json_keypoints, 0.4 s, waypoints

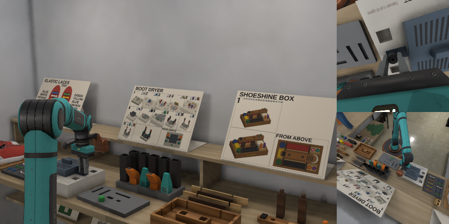R 693 178 864, 0 0 -100, 37 93 0, 25. Camera -790 -626 1461, 95 25 -19, 26 -97 0
{"arm": {"points": [693.6, 177.6, 984.1, 685.1, 157.3, 864.1, 701.6, 198.6, 864.2]}}

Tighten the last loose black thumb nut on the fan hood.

{"arm": {"points": [692.9, 177.4, 984.7, 672.3, 171.9, 864.8, 712.5, 183.3, 864.7]}}
